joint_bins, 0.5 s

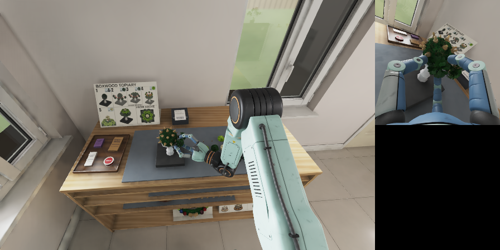R joints 16 47 122 126 88 -86, 538 42 946, 79 61 -4, 61 -79 0, 48, tips 0 -31 146, 28 16 147, -28 17 146. Torso joints 269. Base. Head -20 42. Camera 52 181 1526, 70 -25 -67, -34 -94 0

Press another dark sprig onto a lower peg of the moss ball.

149 121 132 93 125 149 86 128 128 128 128 128 128 129 127 128 128 128 128 128 128 128
